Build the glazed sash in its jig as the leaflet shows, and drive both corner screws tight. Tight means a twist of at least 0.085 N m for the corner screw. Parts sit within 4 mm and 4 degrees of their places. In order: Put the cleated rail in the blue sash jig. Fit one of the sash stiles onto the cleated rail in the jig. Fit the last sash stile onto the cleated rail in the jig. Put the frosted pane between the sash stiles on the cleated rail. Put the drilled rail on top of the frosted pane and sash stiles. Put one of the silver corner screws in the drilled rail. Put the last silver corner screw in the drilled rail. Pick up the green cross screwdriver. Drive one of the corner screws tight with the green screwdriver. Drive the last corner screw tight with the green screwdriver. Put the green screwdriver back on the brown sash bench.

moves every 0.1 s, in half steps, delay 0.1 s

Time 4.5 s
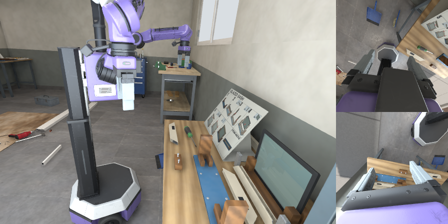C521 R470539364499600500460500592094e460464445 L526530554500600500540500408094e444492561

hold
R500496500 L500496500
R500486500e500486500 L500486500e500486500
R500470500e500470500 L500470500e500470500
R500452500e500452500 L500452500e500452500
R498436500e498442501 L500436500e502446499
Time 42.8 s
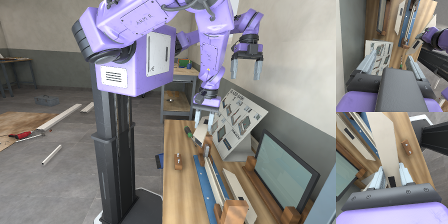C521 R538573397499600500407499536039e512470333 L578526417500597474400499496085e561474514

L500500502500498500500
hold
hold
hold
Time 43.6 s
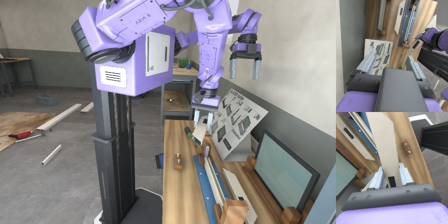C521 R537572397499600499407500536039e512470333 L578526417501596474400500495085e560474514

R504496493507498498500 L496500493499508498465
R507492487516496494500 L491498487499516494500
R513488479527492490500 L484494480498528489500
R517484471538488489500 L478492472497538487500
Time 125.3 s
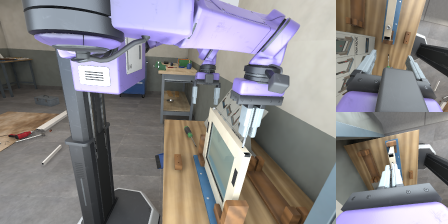C521 R550546338500600498400500498008e476490300 L543556421500596473400499498085e523473511

hold
R498490500
hold
hold
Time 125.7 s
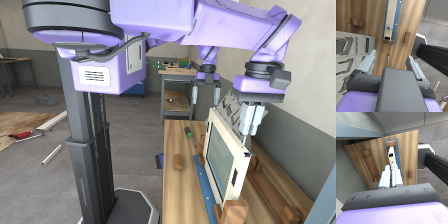C521 R550545338500600498400500498008e476489300 L543556421500596473400499498085e523473511

hold
R500502498
R499502498
R499504498
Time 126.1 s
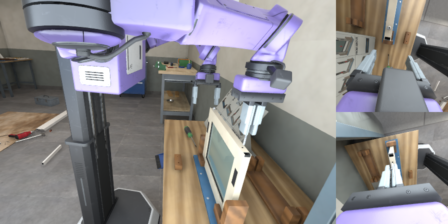C521 R550545338500600498400500498008e476489300 L543556421500596474400499498085e523473511

R499506498
R498514500
R500520500
R500518500
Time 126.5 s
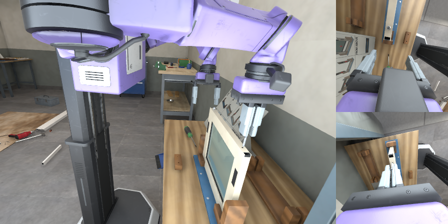C521 R550546338500600498400500498008e476490300 L543556421500596474400499498085e523473511

hold
hold
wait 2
R500514502
R500528502
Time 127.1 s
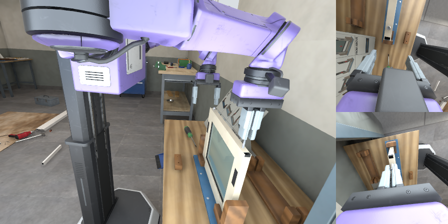C521 R550548338500600498400500498008e476490300 L543556421500596474400499498085e523473511

R500540502e500520498
R500540502
R500530502
hold
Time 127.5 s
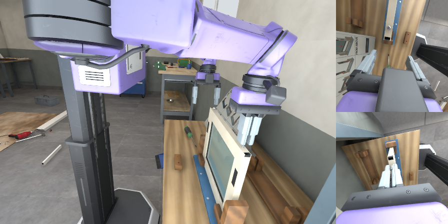C521 R550552338500600498400500498008e476492300 L543556421500596474400499498085e523473511

R500508502500500498500
hold
hold
hold
